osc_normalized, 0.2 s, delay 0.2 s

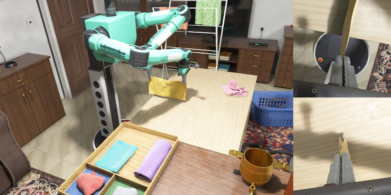R 588 11 945, -1 7 -100, 1 -100 -7, 2. L 326 9 944, -1 7 -100, 1 -100 -7, 2. Base. Camera 1076 -1330 1668, -44 74 -51, 88 47 -7

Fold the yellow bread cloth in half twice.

[0.005, -0.056, -0.080, 0.060, -0.003, 0.005, 0.99, 0.004, -0.065, -0.081, 0.069, 0.000, 0.001, 0.98, 0.000, 0.000, 0.000]
